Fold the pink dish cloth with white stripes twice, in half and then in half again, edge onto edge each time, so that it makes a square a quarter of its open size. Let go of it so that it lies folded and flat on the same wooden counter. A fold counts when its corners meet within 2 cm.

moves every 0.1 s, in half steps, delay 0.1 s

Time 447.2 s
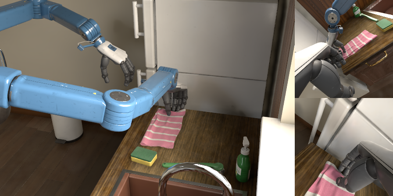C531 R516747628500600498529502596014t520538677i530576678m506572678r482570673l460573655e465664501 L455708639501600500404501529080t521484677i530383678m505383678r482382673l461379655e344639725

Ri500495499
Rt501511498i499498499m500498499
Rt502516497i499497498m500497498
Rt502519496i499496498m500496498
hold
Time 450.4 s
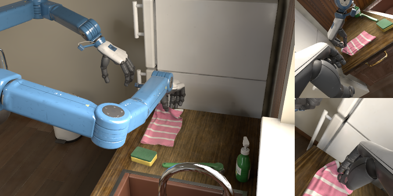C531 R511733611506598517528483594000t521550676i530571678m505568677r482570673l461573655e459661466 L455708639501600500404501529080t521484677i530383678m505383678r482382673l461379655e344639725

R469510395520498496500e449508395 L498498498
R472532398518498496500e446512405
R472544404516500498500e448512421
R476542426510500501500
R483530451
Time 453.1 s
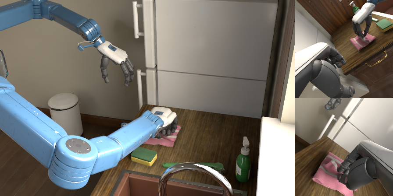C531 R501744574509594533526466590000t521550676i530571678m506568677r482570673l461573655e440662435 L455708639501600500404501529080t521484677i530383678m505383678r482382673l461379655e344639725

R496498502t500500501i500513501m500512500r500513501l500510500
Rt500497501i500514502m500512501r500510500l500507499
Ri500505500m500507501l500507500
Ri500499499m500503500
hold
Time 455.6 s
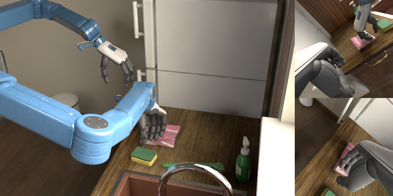C531 R487745566493596474527527592028t521542677i530591678m506591678r482592673l461594655e453655450 L455708639501600500404501529080t521484677i530383678m505383678r482382673l461379655e344639725

R496476500t500492500i500509500m500509500r500507500l500508500
R498456500t500490500i500511500m500510500r500510500l500510500
R498442500502502500500t500489500i500511500m500510500r500511500l500510500
R498438496508506497500t500491500i500508500m500508500r500509500l500508500e494474482
R501442488512508495500e485478469
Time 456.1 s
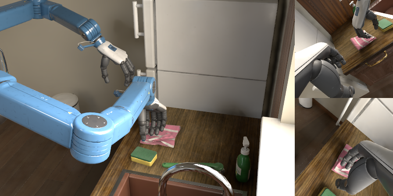C531 R487735566493597475528526592053t521530677i530605678m506604678r482605673l460607655e452650447 L455708639501600500404501529080t521484677i530383678m505383678r482382673l461379655e344639725

R506446477514510495500e476486458
R509450471516510494500e471484455
R513456469516510494500 L498498500
R513464467514510497500
R509476473510508497500
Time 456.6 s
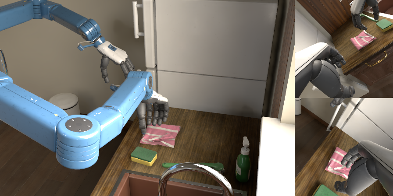C531 R490722560497599489538511592060t521526677i530607678m506607678r482608673l460610655e443645434 L455708639501600500404501529080t521484677i530383678m505383678r482382673l461379655e344639725

R506484481506506497500
R501492492
hold
hold
hold
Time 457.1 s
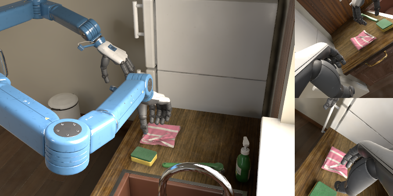C531 R492720557498600494541507591060t521526677i530607678m506607678r482608673l460610655e440645431 L455708639501600500404501529080t521484677i530383678m505383678r482382673l461379655e344639725

R498498500
R498498498
hold
hold
hold
R506498519500496500500t500506500i500495500m500497500r500496500l500498500
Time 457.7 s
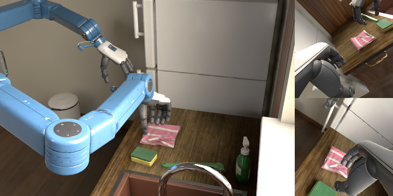C531 R492720557498600493541507591060t521526677i530607678m506607678r482608673l460610655e440645431 L455708639501600500404501529080t521484677i530383678m505383678r482382673l461379655e344639725

R518500542498492500500t500509500i500492500m500493500r500493500l500494500
R535506571494484503500t500512500i500490500m500490500r500490500l500491500
R547514588492478503500t500510500m500490500r500489500l501490500
R549522586490476501500t500504500i500493500m500495500r500494500l501496500
R543532572492474501500t500503500m500495500r500496500l500495500e555516605
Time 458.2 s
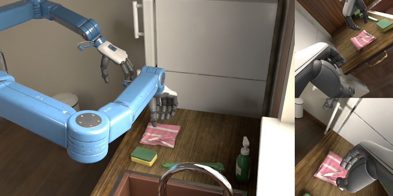C531 R502724574496599487526513596035t521539677i530596678m506595678r482595673l461599656e454650452 L455709639501600500404501529080t521484677i530383678m505383678r482382673l461379655e344639725

R531540551492474499500t500503499i500497499m500499500e541518590
R522546534492476499500t500501500i500499500l500499500
R512554517494478499500m500499500l500499500
R504558502496484498500t500499500
R499552492498492498500
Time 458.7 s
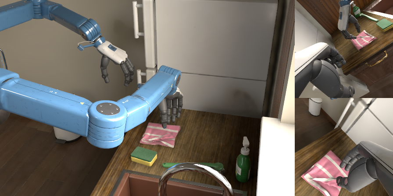C531 R508738582498598479504521598031t521541677i530593678m506593678r482593673l461596656e461655468 L455708639501600500404501529080t521484677i530383678m505383678r482382673l461379655e344639725

R499538486
R498520484
R498504482
R497496474
R496496462e492494477
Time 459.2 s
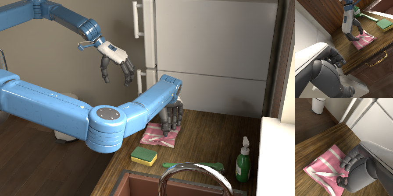C531 R508743577499598479504521598031t521541676i530593678m506593678r482593673l461596656e459658465 L455708639501600500404501529080t521484677i530383678m505383678r482382673l461379655e344639725

R500498456e492494477
R501498454e489496475
R499498454
R499498454
R500498456
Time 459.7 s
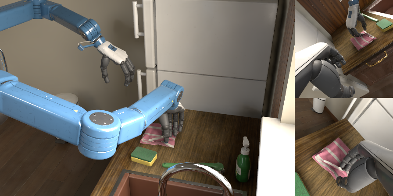C531 R509743565499598480504520598031t521541676i530593678m506593678r482593673l461596656e455656455 L455708639501600500404501529080t521484677i530383678m505383678r482382673l461379655e344639725

R500498460
R501496470
R500494482t500498500i500502499m500502500r500502500l500502499
R499484492t500495500i500505499m500505500r500505500l500505499
R498472498t500492500i500508500m500508500r500508500l500508500
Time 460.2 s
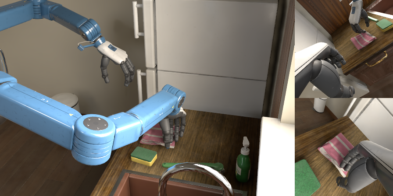C531 R510743557499598480504520598035t521538676i530595678m506595678r482596673l461598655e453655450 L455708639501600500404501529080t521484677i530383678m505383678r482382673l461379655e344639725

R496452500500502500500t500490500i500510500m500510500r500510500l500510500
R498438498502506500500t500490500i500510500m500510500r500510500l500510500
R501436494506516499500i500506500e494478484
R503440488510526499500e487476473
R508444479510530497500
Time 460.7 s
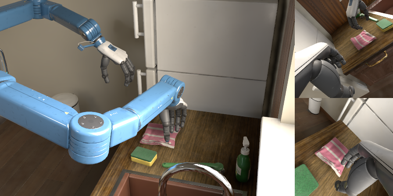C531 R510728556498599484515516597060t521526676i530607678m506607678r482608673l461611655e450649444 L455708639501600500404501529080t521484677i530383678m505383678r482382673l461379655e344639725

R510452475510528497500
R513458471510526497500
R515466468510526499500
R509478473506520499500
R506488483504512500500
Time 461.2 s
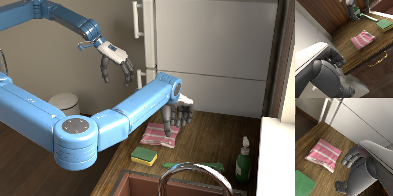C531 R514719549497600493539508592060t521526676i530607678m506607678r482608673l461611655e443645435 L455708639501600500404501529080t521484677i530383678m505383678r482382673l461379655e344639725

R501494494
hold
hold
R489502515498496498500t501505500i500497500m500497500r500496500l500496500
R481508530496490500500t501509500i500493500m500493500r500492500l500492500
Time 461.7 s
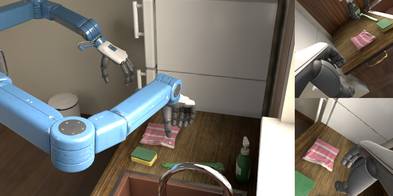C531 R514719549497600494540507591058t521527676i530606678m506607678r482607673l461610655e443646434 L455708639501600500404501529080t521484677i530383678m505383678r482382673l461379655e344639725

R473520547492484501500t500511500i500491500m500490500r500490500l500489500
R469534555488478501500t500510500i500490500m500489500r500489500l500489500
R473548553488474501500t500499500i500499500m501500500r500495500l501496500e540518562
R478558540488474503500t500504499i500497499m500499499r500496500l501496500
R484562524490476503500t500501500i500498500m500497500
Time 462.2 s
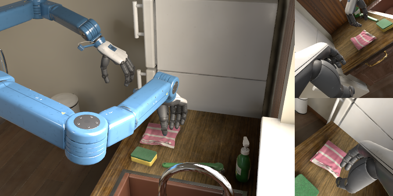C531 R508730561497599483520517596039t521537676i530597678m506598678r482595673l461598655e451650447 L455709639501600500404501529080t521484677i530383678m505383678r482382673l461379655e344639725

R489566511492480501500t500503500i500496500m500496500l500498500
R494556501496490500500t500502501i500497501m500496501
R496540496t500503500i500499500m499500500
R499520490500500498500t500499500m500499500
R499506488t499500500i500499500m500499500
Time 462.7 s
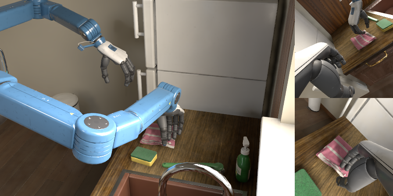C531 R507743561498598479511521597031t522541676i530593678m505593678r482593673l461596655e453655451 L455708639501600500404501529080t521484677i530383678m505383678r482382673l461379655e344639725

R499498486
R498498482t500501500
R500498482
R500500484
R499500486
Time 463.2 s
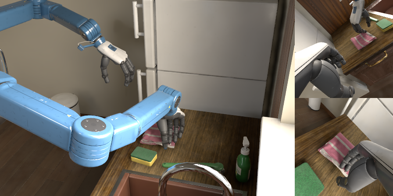C531 R508744556499598479511521597030t521541677i530592678m506592678r482593673l461596655e451655448 L455708639501600500404501529080t521484677i530383678m505383678r482382673l461379655e344639725

R499500488
R499500490
R499500490
R499500494e505498508
R500500498
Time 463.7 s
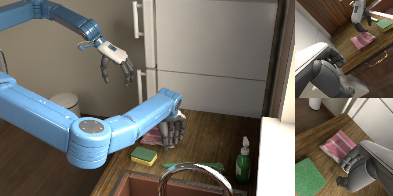C531 R508745553498598479511521597030t521541677i530592678m506592678r482593673l461596655e450654446 L455708639501600500404501529080t521484677i530383678m505383678r482382673l461379655e344639725

hold
hold
R496498500
R496496500t500498500i500502500m500502500r500501500l500502500
R496486500t500495500i500505500m500505500r500505500l500505500
R496472500t500492500i500509500m500508500r500508500l500508500
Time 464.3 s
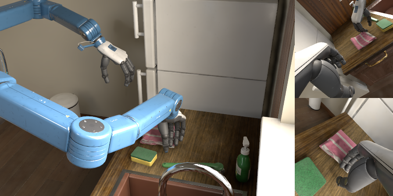C531 R508744553498598479511521597034t521539677i530594678m506594678r482595673l461598655e450654446 L455708639501600500404501529080t521484677i530383678m505383678r482382673l461379655e344639725

R496456500500502500500t500490500i500510500m500510500r500510500l500510500
R498442500502504500500t500490500i500510500m500510500r500510500l500510500
R498436496506512499500t500493500
R495440490508520497500
R494446484510524497500
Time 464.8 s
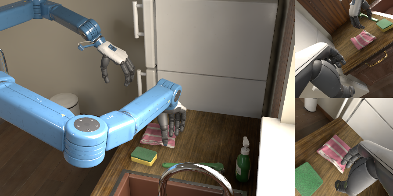C531 R508730552498599483520517597059t521526677i530607678m506607678r482608673l461610655e448649441 L455708639501600500404501529080t521484677i530383678m505383678r482382673l461379655e344639725

R494450479512524497500
R493458475510522497500
R493466473510522499500
R494474481508516499500
R495484486504510500500
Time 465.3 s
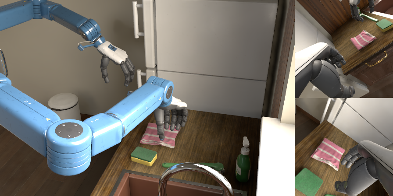C531 R507720547498600493539507592060t521526677i530607678m506607678r482608673l461610655e439645430 L455708639501600500404501529080t521484677i530383678m505383678r482382673l461379655e344639725

R495494494
R498498498
hold
hold
R495502515498496500500t500504500i500498500m500498500r500497500l500498500e518500520
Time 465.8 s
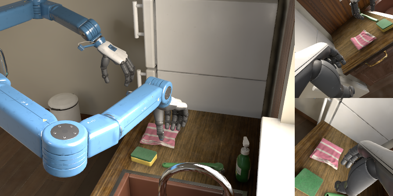C531 R507720546498600493541507591060t521526677i530607678m506607678r482608673l461610655e439645429 L455708639501600500404501529080t521484677i530383678m505383678r482382673l461379655e344639725

R495508529496492500500t500507500i500494500m500494500r500494500l500495500
R494520545492486503500t500510500i500491500m500491500r500491500l500491500
R495534551490482503500t500511500i500490500m500490500r500490500l500490500
R497546549488480503500t500503500i500494500m500495500r500494500l500495500
R498552536488480503500t500503500i500494500m500494500r500494500l500495500
